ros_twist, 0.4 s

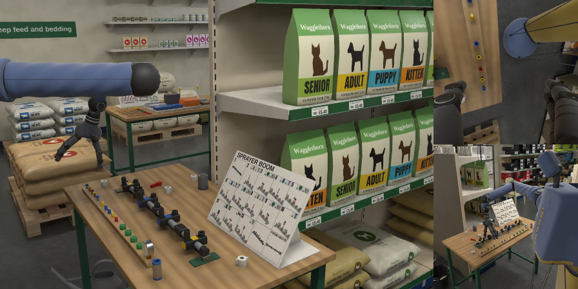R 528 -334 1041, -14 35 -93, -61 71 36, 152, tips 0 -92 177, 15 90 178, -15 90 178. Base. Camera -946 -1317 1584, 93 23 -28, 24 -97 -1

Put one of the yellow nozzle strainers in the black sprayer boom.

twist: {linear: {x: 0.038, y: 0.024, z: -0.001}, angular: {x: -0.20, y: -0.09, z: 0.12}}
gripper: {position: 0.152}
thumb: {thumb_x: 0.000, thumb_y: 0.000, thumb_z: 0.000}
index: {index_x: 0.000, index_y: 0.000, index_z: 0.000}
middle: {middle_x: 0.000, middle_y: 0.000, middle_z: 0.000}
cmd_vel: {linear: {x: 0.000, y: 0.000}, angular: {z: 0.000}}
